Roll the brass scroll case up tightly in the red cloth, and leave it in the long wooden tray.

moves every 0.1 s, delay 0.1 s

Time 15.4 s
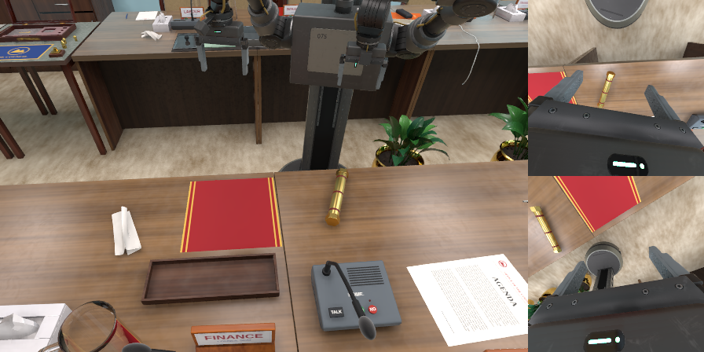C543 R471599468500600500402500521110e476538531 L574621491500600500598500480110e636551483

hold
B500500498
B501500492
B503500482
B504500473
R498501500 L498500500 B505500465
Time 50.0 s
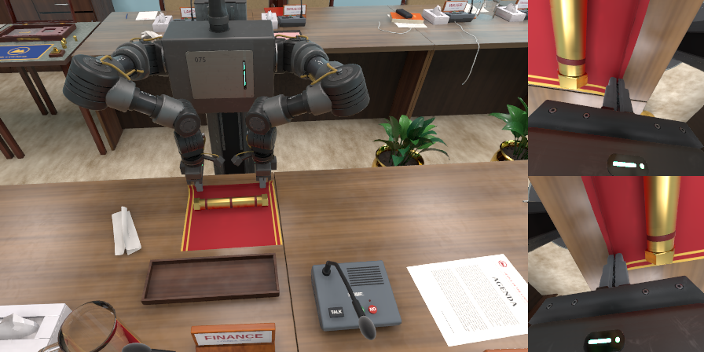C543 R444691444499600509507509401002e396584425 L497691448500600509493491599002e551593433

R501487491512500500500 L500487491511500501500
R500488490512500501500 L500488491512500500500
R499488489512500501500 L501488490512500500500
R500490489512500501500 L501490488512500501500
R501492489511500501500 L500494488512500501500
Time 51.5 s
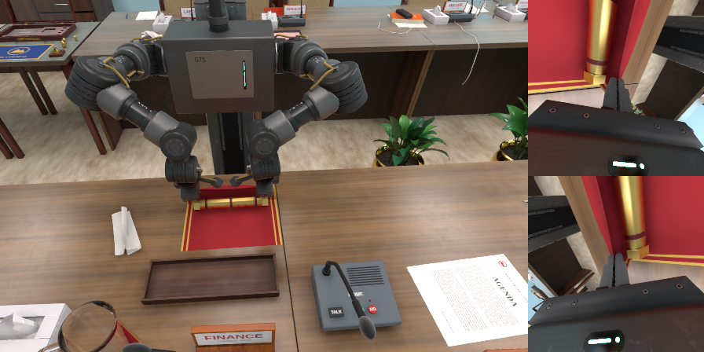C543 R444682432497587549506550413002e399586425 L497683436497587549494450587002e547592432

hold
hold
hold
hold
hold
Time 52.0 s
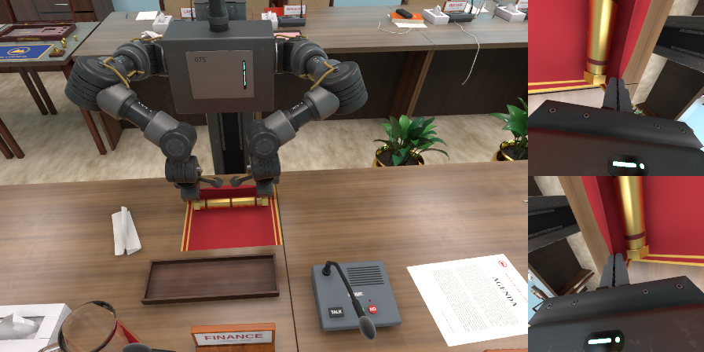C543 R444682432497587549506549413002e399586425 L497683436497587549494450587002e547592432

hold
hold
hold
hold
hold
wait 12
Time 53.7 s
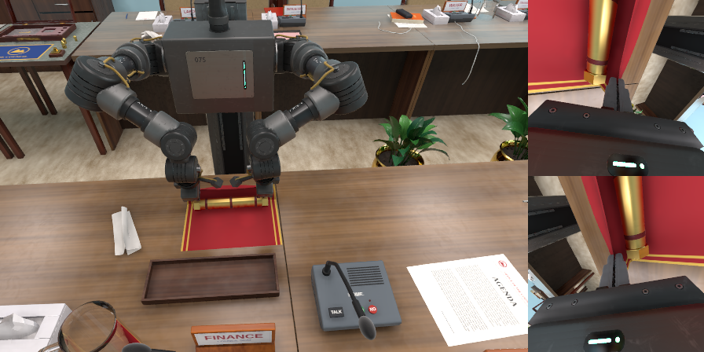C543 R444683432497587549506549413002e399586425 L497683436497587549494450587002e547592432

hold
R500500497504500501500 L501500497504500500500
R500500493508500501500 L502500493508500500500
R500502489511500501500 L502502490511500501500
R500504487512500501500 L501504489512500501500
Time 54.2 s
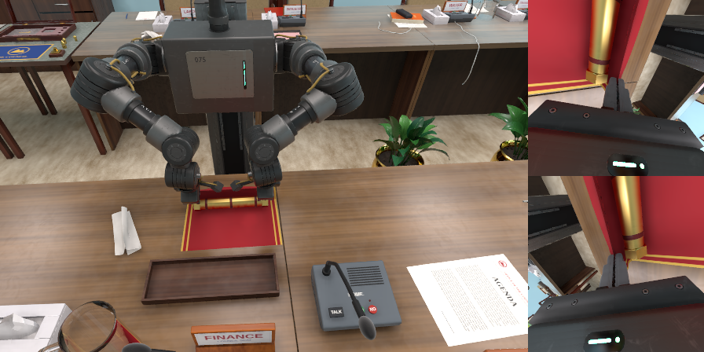C543 R444683429496582557506558418002e404588425 L498683434496582557494442581002e543594431

R501504488513500501500 L500505489513500500500
R501504489512500501500 L500505489513500500500
R500505492510500500500 L500505492511500500500
R501504494507500500500 L499503493508500500500
Re515512502
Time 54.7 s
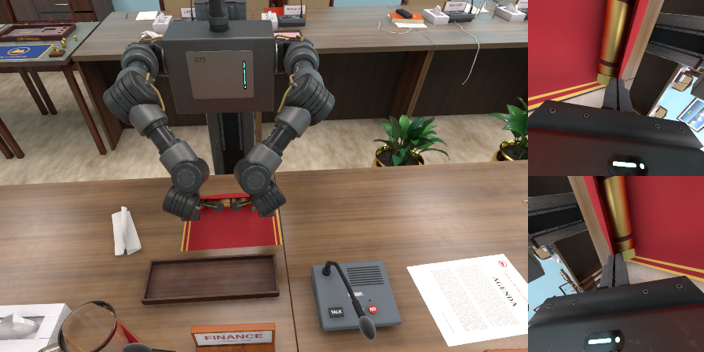C543 R445685424495569572505573431002e421597426 L498685429495568573495427568002e523599429

R501501500 L500500499
hold
hold
hold
hold
hold
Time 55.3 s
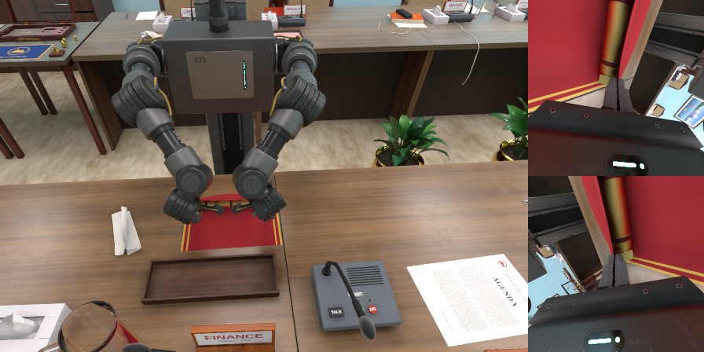C543 R445685424495569573505573432002e423598426 L498685428495568574495426567002e521600429

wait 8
R500498497498500500500 L500500496498500500500
R500497493496500500500 L500499493496500500500
R499498491494500499500 L501498491494500500500
R500499491493500499500 L501498490493500500500
R500499490492500500500 L501499489492500500500
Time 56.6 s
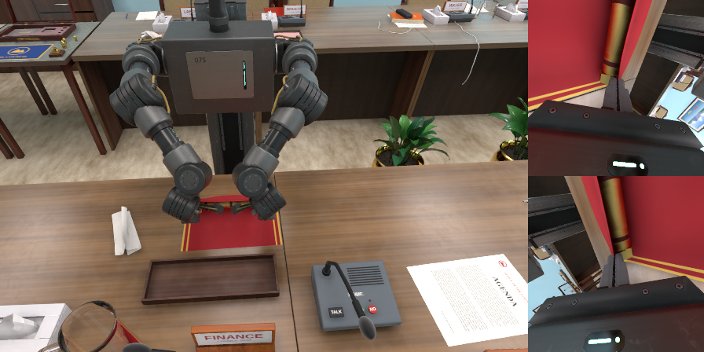C543 R445685421495573568505568427002e420596426 L499685425495572569495431572002e524598429

R501499490492500500500 L501500489492500500500
R501500490492500499500 L501501489492500499500
R501501490492500499500 L501501490492500499500
R500503489492500500500 L500502491492500500500
R501504490493500500500 L501503491493500500500
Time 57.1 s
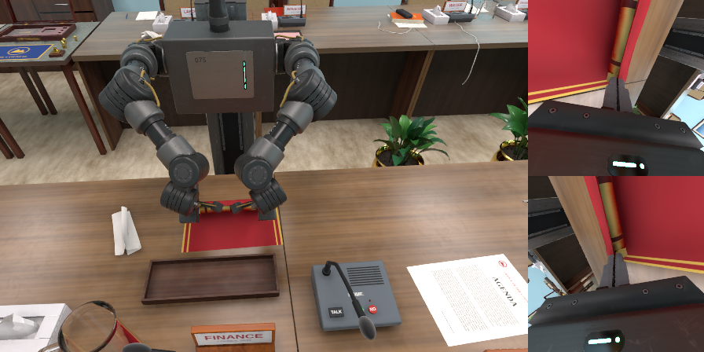C543 R445685416496582557506557418002e415594425 L499685420496581558494442581002e529596429

R502504492494500500500 L502504492494500500500
R501503494495500500500 L501503494495500500500
L500502497
hold
R500500500
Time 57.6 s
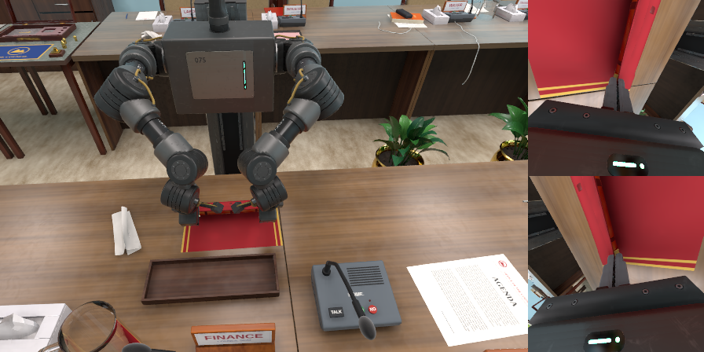C543 R446686413496587550506550414002e414593425 L499687417496586551494448585002e532595430

hold
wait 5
R500500500499500500515 L500500500500500500514
R500500500499500499514
hold
R499500500500500500500
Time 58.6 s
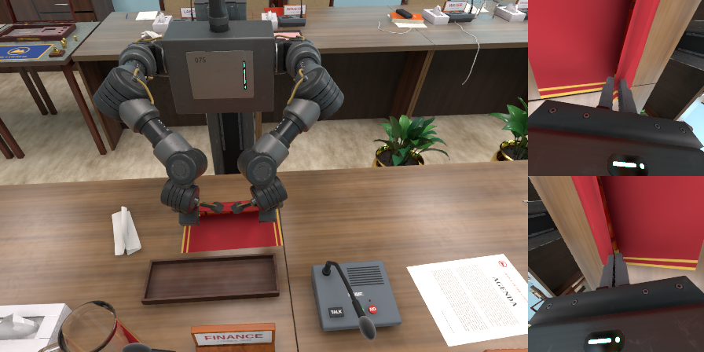C543 R446686413497587549506549413002e413593425 L499687417496586551494448585016e532595430

hold
hold
hold
hold
R501499498 L500499497
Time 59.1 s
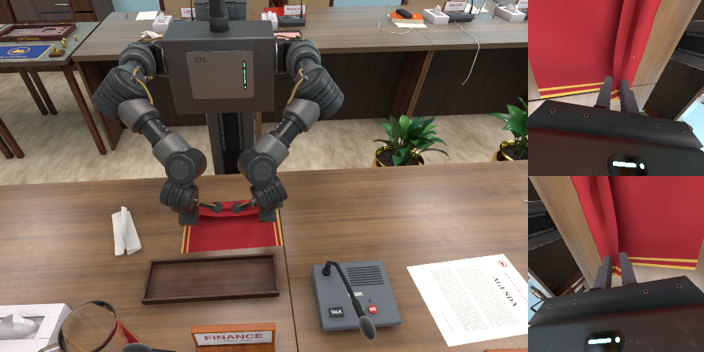C543 R446686413497587549506549413016e413593425 L499687417496586551494448585016e532595430

R501499492 L501499491499500500500
R501499488499500500500 L500499488498500499500
R501499487498500500500 L500499488497500500500
R501498490496500500500 L500498490496500500500
R500497495494500500500 L501496494495500500500
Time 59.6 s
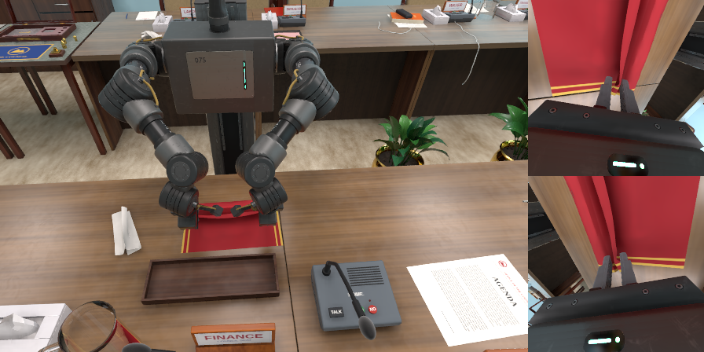C543 R446686408497588548506548412016e417594425 L500687412496587549494451587016e529595430

R500494500492500500508 L500493498492500499508
R499489501488500499500 L499489501488500499500
R499486502485500499516 L500487502485500499520
R499488503483500499500 L500488503483500499500
R499492504483500499512 L500492505483500499512
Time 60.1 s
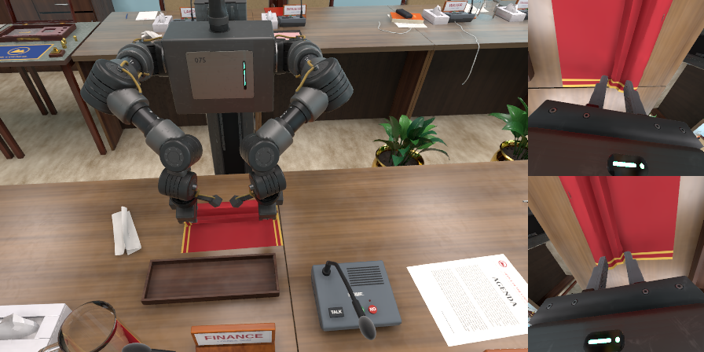C543 R446682408498596529507529405036e403585425 L500682411498595531493469595036e541587432

R499496505484500499500e478485504 L500497506484500499500
R499499508485500499508e483488504 L499500508485500500508
R499501510486500499500e486491503 L499500510486500500500e512491506
R500501512486500499500 L499500512486500500500
R500500514487500499500 L499500514487500499500
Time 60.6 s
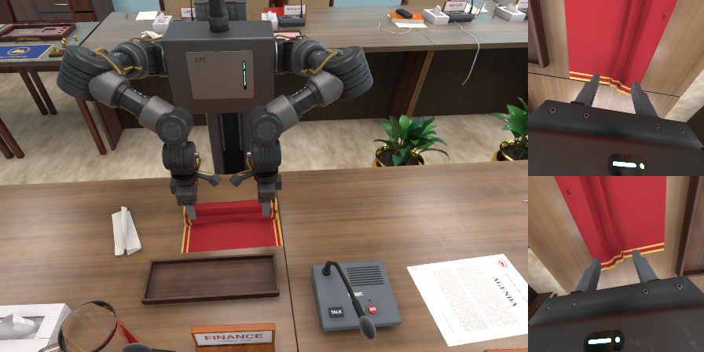C543 R446681411500600501507501400056e394579427 L499681415500600502493498600056e550582435

R500499514488500499500 L499500514488500499500
R500500513489500499500 L499500514489500499500
R500500511491500499500 L499501511491500500500
L499501506
hold
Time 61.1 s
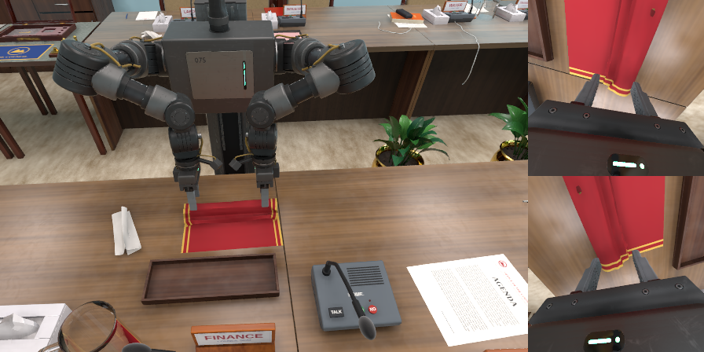C543 R445680418502598481507481402056e394577428 L499681422501598482493518598056e550581436

L500500500
hold
R500501502499500500500 L500501501498500500500
R499503504495500500500 L501503504495500499500
R499505506491500500500 L501506506492500499500
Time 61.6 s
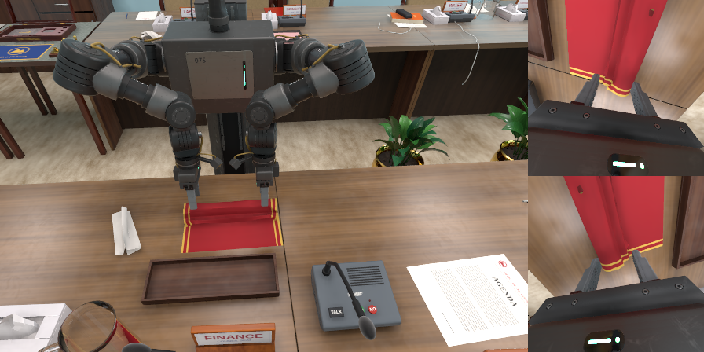C543 R446681418502598479507479402056e395577428 L499681422501598480492520598056e549581436

R500507508489500500500 L500508507489500499500
R500509510488500500500 L499510507488500499500
R501511509488500499500 L500511507487500499500
R500512506488500499500e530508499 L500511505488500500500
R500512502490500500500 L501512502490500499500
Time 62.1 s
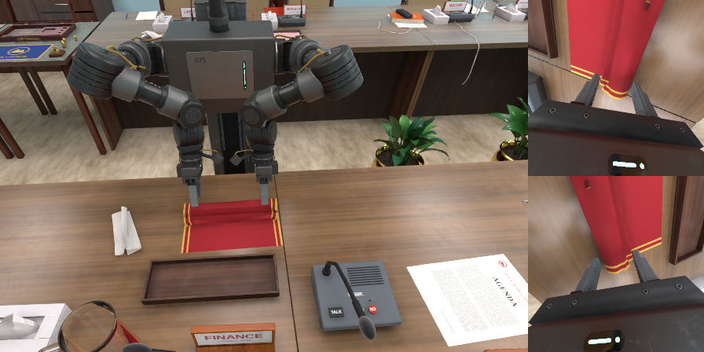C543 R446685422504592460506460409056e406581427 L499686426503592461493539592056e538585432

R500511500492500500495 L501511499493500499495
R500511498494500500500 L499511498494500500500
R500510496496499500500 L499510497495500500500
R500510496497500500500 L499508498
R499507497 L500505498
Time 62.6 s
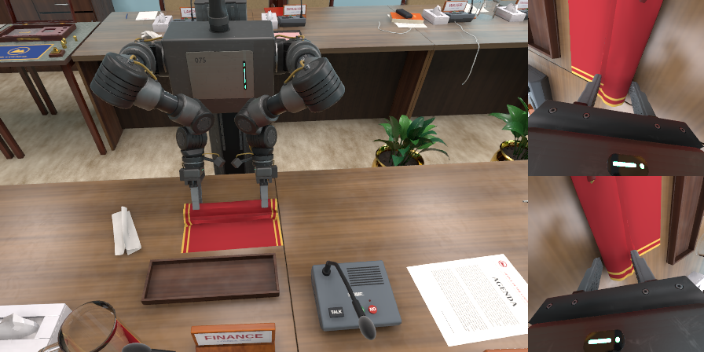C543 R445691421504586449506449414051e414587426 L499692425504587451493550587051e530591430

R499503499 L500503499499500500500
hold
hold
L500499500
hold
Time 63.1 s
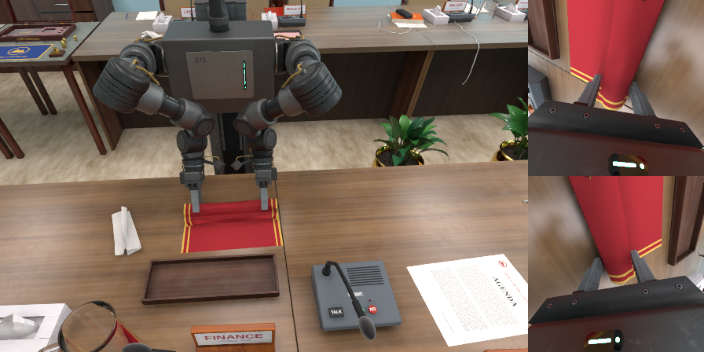C543 R445692421504586449506448415051e415588426 L498693425504586450493550586051e530592430

R500500500500500500484 L500500500500500500484
L500500500
R500500500
hold
R500500500501500500500 L500500500501500500500
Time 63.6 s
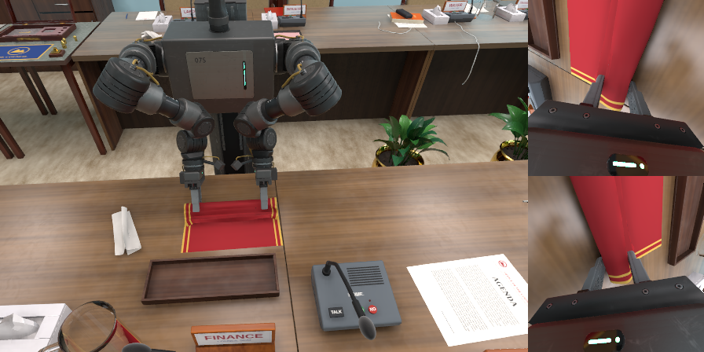C543 R445693421504586449506448415041e414588426 L499693425504586450493550586041e530592430

R500499500506500500500 L501498500506500500500
R500498501512500501500 L502497500512500500500
R500497501517500501500 L502497501516500501500e537491505
R500497500518500501500 L502498501518500501500
R500498500518499501500 L501498501519500501500
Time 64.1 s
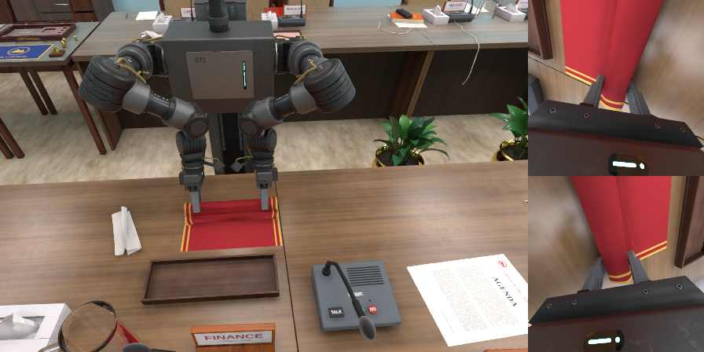C543 R445692421503594465506465406041e401586425 L499692425503594465493535594041e543589432

R500499501518499501500 L500498501519500501500
R500499500519500501500 L500498500519500501500
R500499500520500501500 L500499499519500501500
R500499500520500501500e496503500 L500500500519500501500
R499500500519500501500e501504499 L501500500519500502500
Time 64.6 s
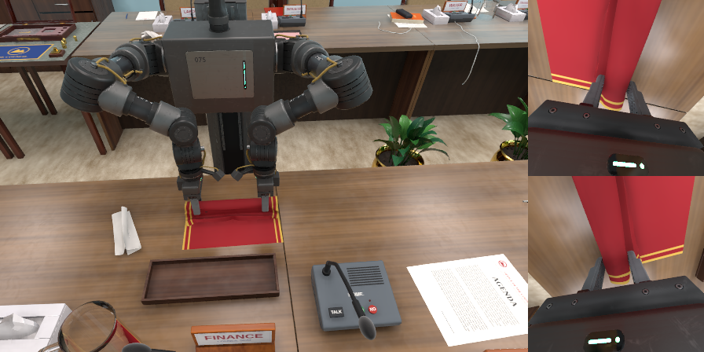C543 R445691421500600499507499400041e395587425 L499692425501600500492500600041e550590433

R499500500519500501500 L501500501519500501500
R499501500519500501500 L501501501518500501500
R499501500518500501500 L501502500518500500500
R499501500517500501500 L502502499517501500500
R499501500517499502500 L501502500517500501500
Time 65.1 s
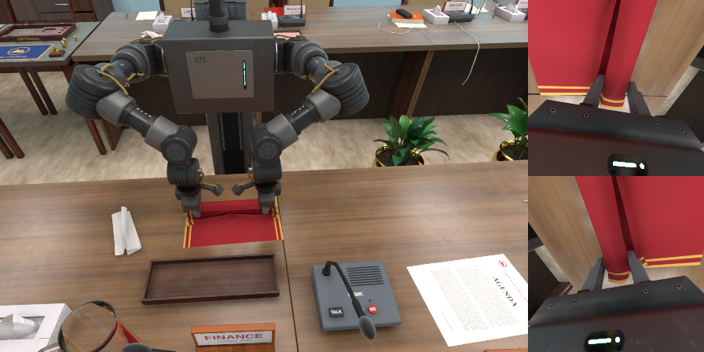C543 R445692421499595532506532405041e399593423 L499692425497594533493467594041e545595431

R500501500516499502500 L501501501515500501500
R500501500510500501500 L501500500510500500500
R500500500504500500500 L500500500
R499500501
hold
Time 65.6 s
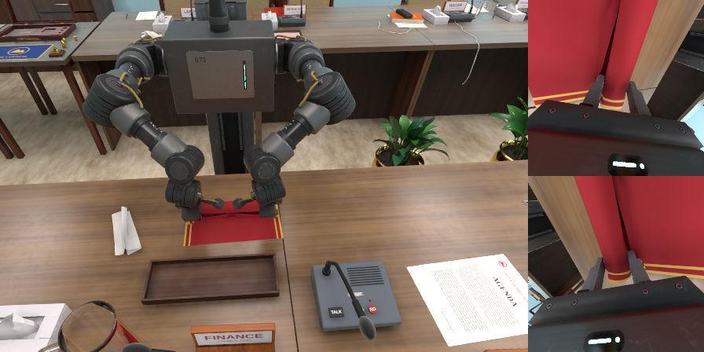C543 R446692421497587549506549413041e406596423 L499692425496586550493450586041e539598430

hold
hold
hold
R499499500500500500514 L500500500499500500515
R500499500500500500508 L500500500499500500508
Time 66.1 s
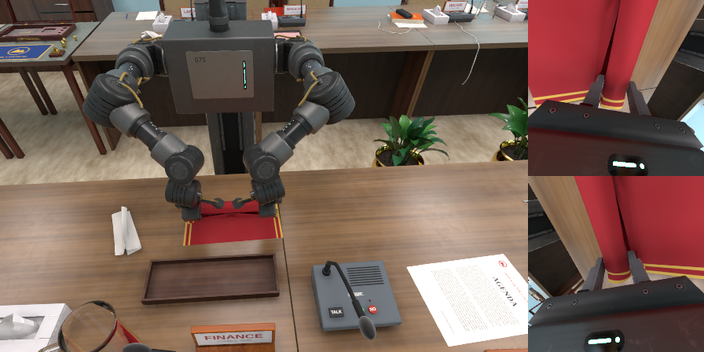C543 R446692421497587549506549413041e406596423 L499692425496587550493450586041e539598430

hold
L500500500500501500500
R500500500500500500504 L500500500500501500504
R499499500496500500500 L500499500496500500500
R499498501489500500509 L500499500489500499505
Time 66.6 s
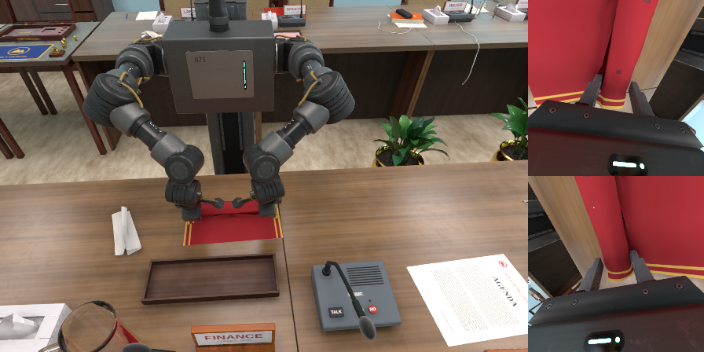C543 R446692421497587548506549413049e405596423 L499692425497587549494451587053e540597430

R500497501484500499500 L500498501484500499500
R500497501482500499504 L499497501482500499504
R500498500482500499500e485486503 L500497500482500499500
R500499499482500499500e489486503 L500498499482500499500
R500499499482500499500 L500498499482500500500
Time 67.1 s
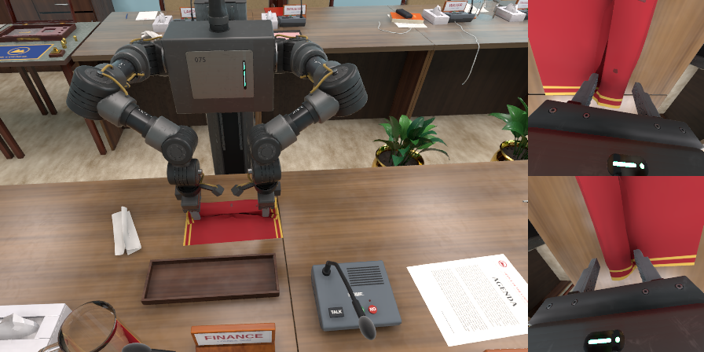C543 R445691421499598521507521402062e396589424 L499691425499598522493478597062e549592433

R500499501481500499500 L499498500481500500500
R500499501481500499500 L499499501481500499500
R500499500481500499500 L500500500481500499500e494492501
R500501499481500499500 L500501500481500499500
R500502499481500499495 L501501500481500499495
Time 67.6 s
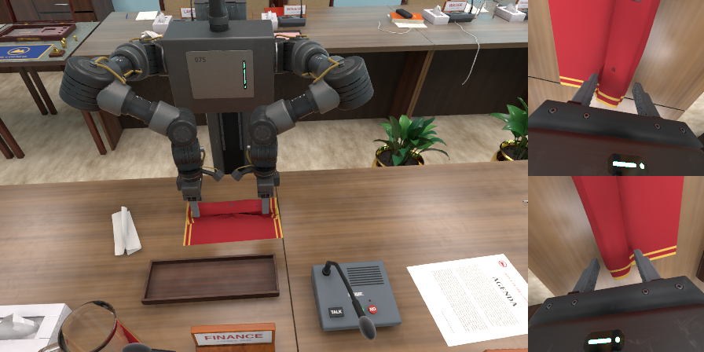C543 R445691421501599487507487401062e396586425 L499691424501599487493513599062e549589433

R500501499482500499500 L500501500482500499500
R500502500483500499490e525500501 L501502501483500498490
R500503501483500499500 L500503501483500498500
R500502501483499499500 L500502500483500499500
R501501501488499500500 L499501499488500500500
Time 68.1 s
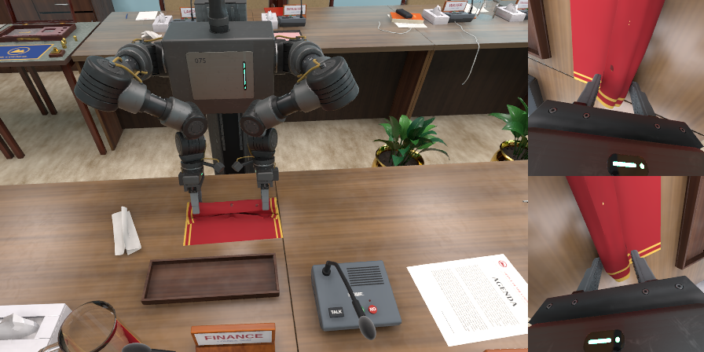C543 R445692421504590456506456411052e410587426 L499692425504590456493544590052e534590431

R501501500495500500500
hold
hold
hold
hold
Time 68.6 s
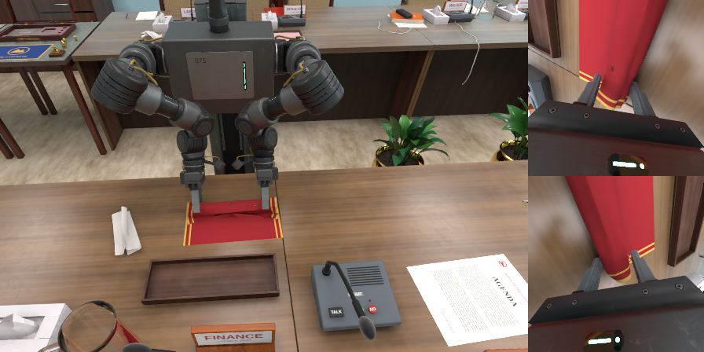C543 R446692421504586449506449414052e413588426 L499692424504587450493550586052e531591430

R500500500500500500484 L500500501500500500484
R500500500
L500500500
hold
hold
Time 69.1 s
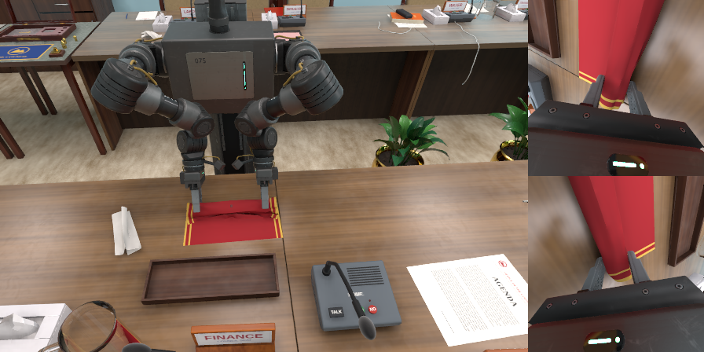C543 R446692421504586449506449414041e413588426 L499692425504587450493550586041e531591430

hold
R499499500501500500500 L500499500501500500500
R499499500507500501500 L500499500506500500500
R500498500513500501500 L501499500512500500500
R500498500516500501500 L501499501517500501500
R499498501517500501500 L501498501518500501500
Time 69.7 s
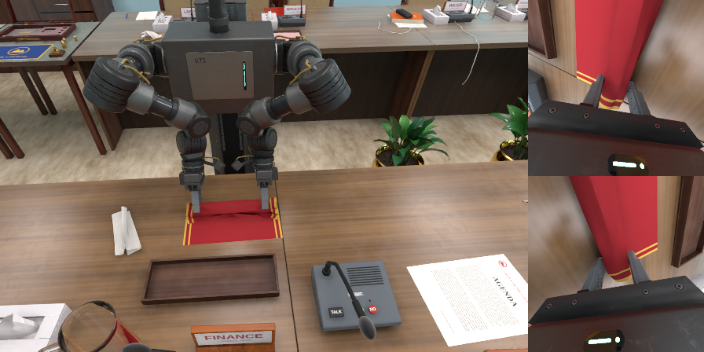C543 R446692421503592460506460409041e404587425 L499692424504592460493540591041e541590432

R499498501518500501500 L501498501518500501500
R500497500519500501500e481497500 L500498501519500501500
R499498500519500501500e487499500 L500499501519500502500
R500498500519500501500e490502500 L501500500520500502500
R500499500519500501500e495505499 L501500501519500501500
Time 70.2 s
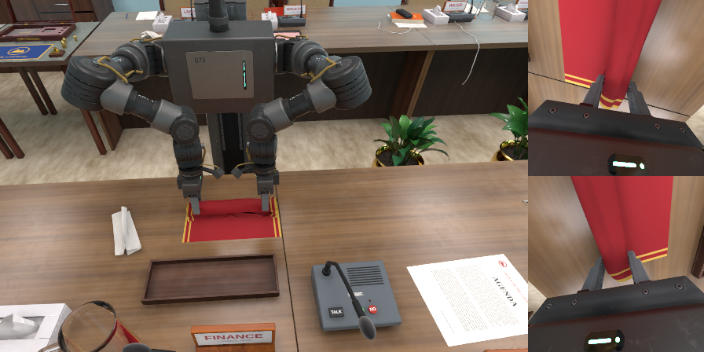C543 R445691421501600493507493401041e395587425 L499691425500600493493507599041e551591434

R499499500519500501500 L501499500519500501500
R498500500518500501500 L500500500519500500500
R499502500518500501500 L500501500519500500500
R499501499518500501500 L501501500518500501500
R500501500518500501500 L501501500518500501500
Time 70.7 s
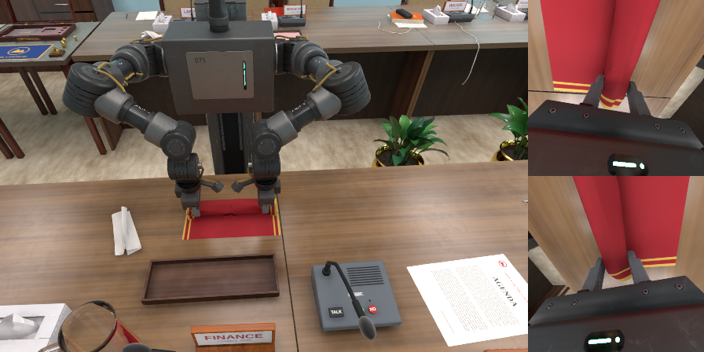C543 R445691421499596527507527404041e398592424 L499692425498596527493473596041e548595432

R500501500517500502500 L501501500517500500500
R501502501515500501500 L500501500515500500500
R501501500509500501500 L500501500509500500500
hold
L500499501500500500500
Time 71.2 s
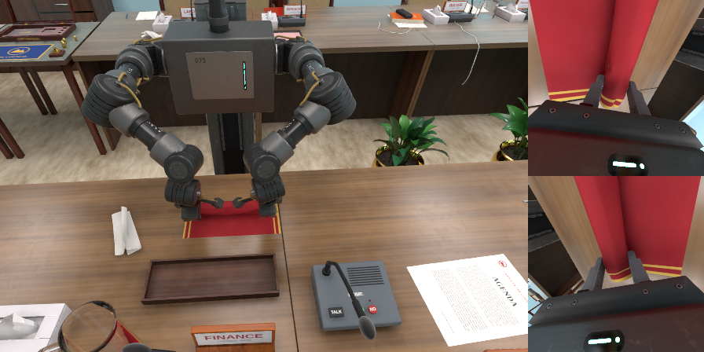C543 R445692421497587549506549413041e406597423 L499692425497587550494450586041e539598430

hold
R500499501
hold
R500499500500500499514 L499500500500500500514
R500499500500500499508 L500500500500500500508
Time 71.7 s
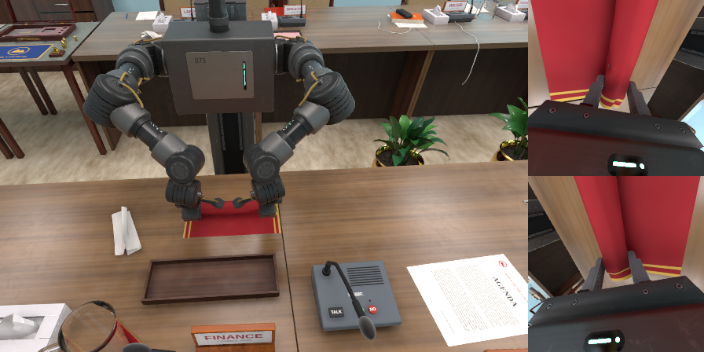C543 R445692421496587549506549413041e406596423 L499692425497587550494450586041e539598430

hold
hold
R500500500498500500504 L500500500498500500504
R500499501492500500500 L500499500492500499500
R500498501487500500509 L500497501486500499509
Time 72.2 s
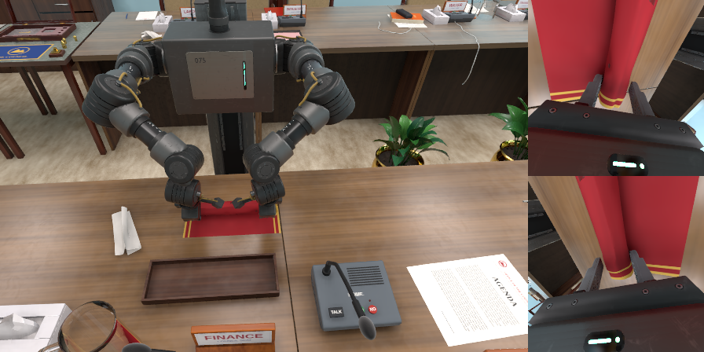C543 R445692421497588547506547412052e403595423 L499692425497588548494452588050e541598430

R500497500484500499500 L500496501483500499500e521486506
R500497499482500499504e483485503 L500497500482500500504e518486506
R500498500481500499500e486485503 L500498500482500499500
R500498500481500499500e489487503 L500498500482500499500
R500499501481500498500e492491502 L499499500481500499500
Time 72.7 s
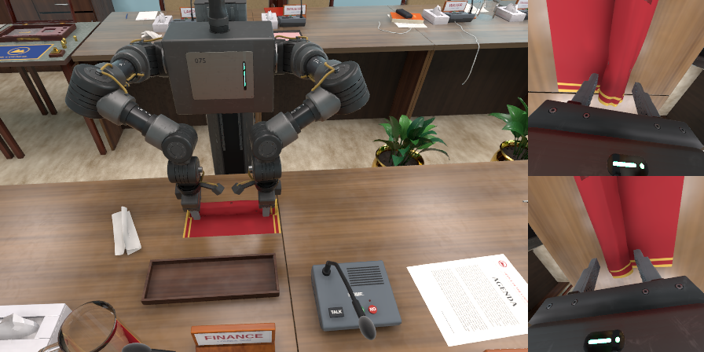C543 R446691421499598518507518402062e395589424 L499691425499598519493481598062e550591433

R500499500482500499500 L500499500481500500500
R500500500481500499500 L500499500481500499500
R500501500481500499500 L501501501481500499500
R499501500481500499500 L500501500481500499500
R499502500481500499495 L499501500482500499495
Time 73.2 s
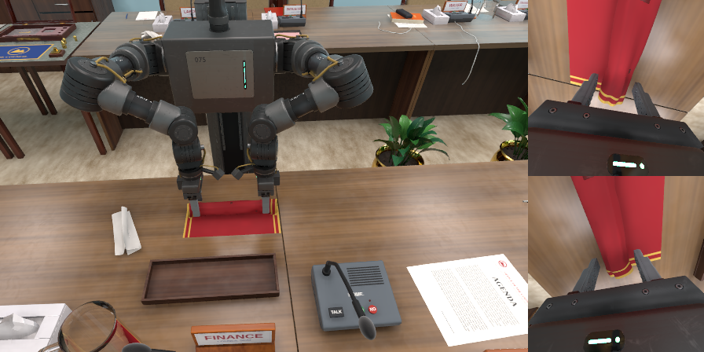C543 R446691421502599483507483402062e396586425 L500691425501599484493516598062e549589433

R500502500482500499500 L499501500482500499500
R500502499483500499490e529500501 L500502500483500499490
R499502500483500500500e535502502 L500502500483500499500
R500502501486500500500e534505503 L500502500485500499500
R500501501492500500500e521504502
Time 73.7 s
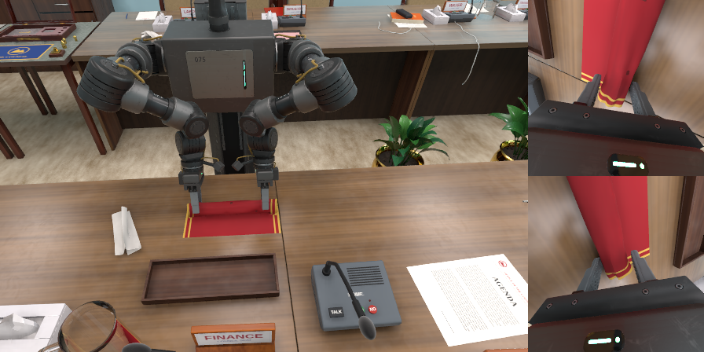C543 R445692421504588453506453412052e411588426 L499692425503589454493546588052e533591430

Re508500501
L500500500
R500500500500500500500
R500500500
hold
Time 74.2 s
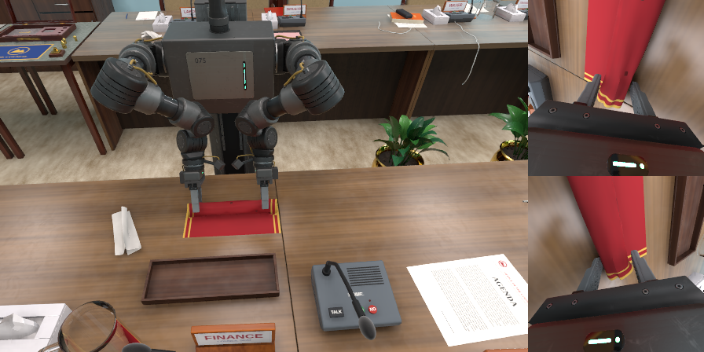C543 R445692421504586449506449414052e413588426 L499692425503587450494550586052e531591430

R500500500500500500485 L500499500499500500485
hold
hold
hold
R500500500502500500500 L500500500502500500500
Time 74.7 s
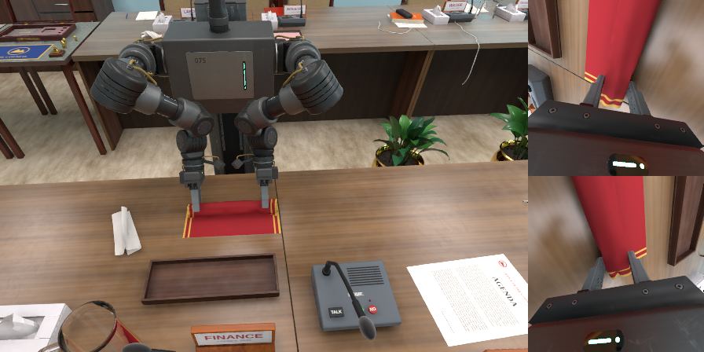C543 R445692421504586449506449414041e413588426 L499692425504586450494551586041e531591430

R500499500508500501500 L500500500508500500500
R500498500513500501500 L499499500514500500500
R500498500517500501500 L499499500517500501500
R501498500518500500500 L499499499518500502500
R501498500518500500500 L499498500519500502500
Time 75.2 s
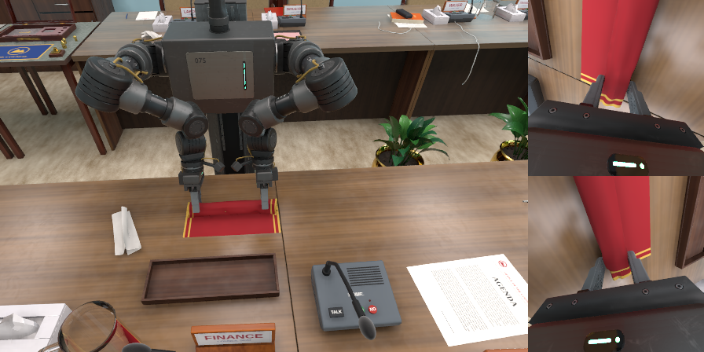C543 R445692421502594467507467406041e400586425 L499692425503595467493533594041e545590432

R501498500518500500500 L499497501519500502500
R501498500519500501500 L499498500519500502500
R501499501519500501500e495502500 L499499500519500501500e505501501
R501500500519500501500e499503499 L500500500519500501500e500502499
R500500500519500501500e502506498 L499500500519500501500
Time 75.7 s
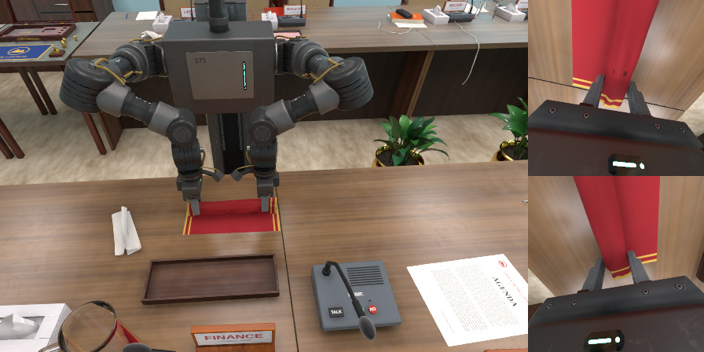C543 R445691421500600501507501400041e394588425 L499691425500600502493498600041e550590433

R499501501518500501500e506509497 L499501500519499501500
R499502500518500501500e510511497 L500501500518499501500
R499503500518500501500e514512498 L500501500518500501500
R499503500517500501500 L501502501518500501500
R499502500517500501500 L501501500517500501500
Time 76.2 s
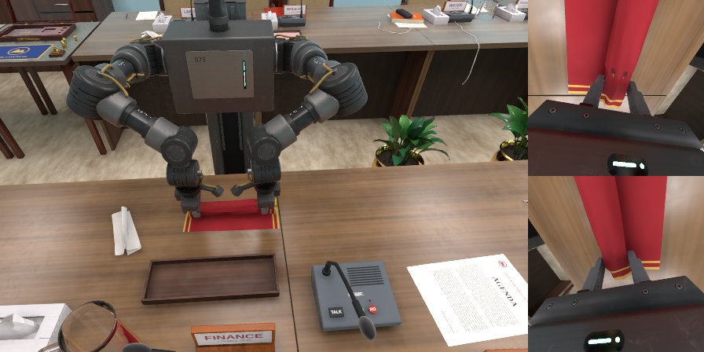C543 R445692421498594534507534406041e400593423 L499692425497594535493465593041e544596431

R500501500514500501500 L500500500514500500500
R500501501508500501500 L500500501508500500500
hold
L500499501500500500500
hold
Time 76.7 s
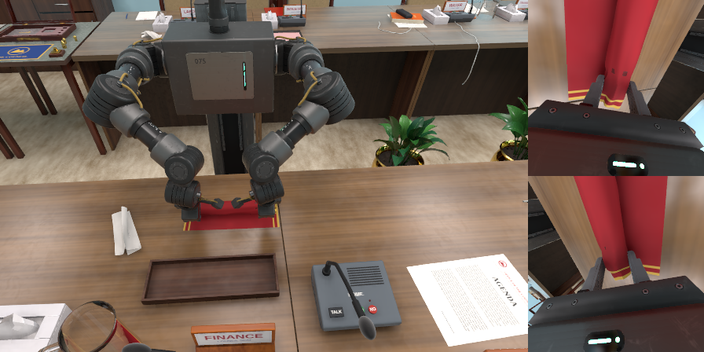C543 R445692421497587549506549413041e406596423 L499692425496587549494450587041e539598430

hold
R500500500500500500515 L500500499500500500514
R500500500500500500508 L500500500500500500508
hold
hold
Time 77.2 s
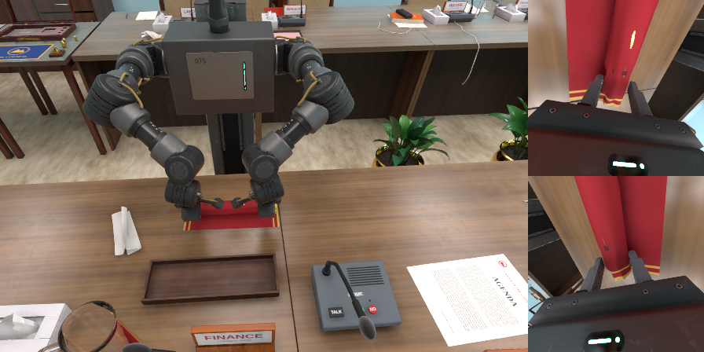C543 R445692421497587549506549413056e406596423 L499692425496587550494450587049e539598430

hold
hold
R500499500498500500505 L501499500498500500505
R500498500492500500500 L501499500492500499500
R500497501486500499509 L500498501487500499510
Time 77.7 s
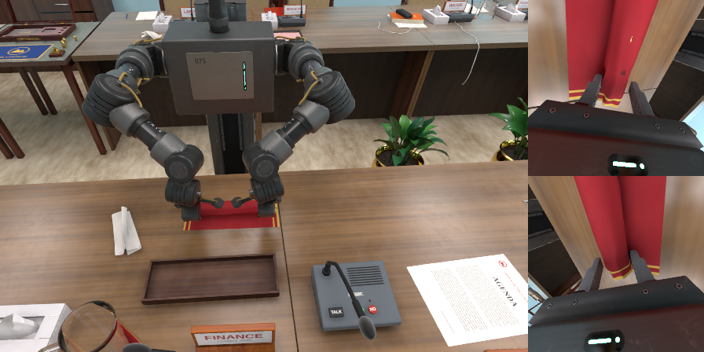C543 R445692421497589545506545411054e404595423 L499692424497589545493454589054e541597430

R500497501483500499500 L499497501484500499500
R500498500483500499504 L499498501482500499504
R501498500482500499500 L500499500481500499500
R501498500482500499500 L500499500482500500500
R501498500481500499500 L500499501482500500500
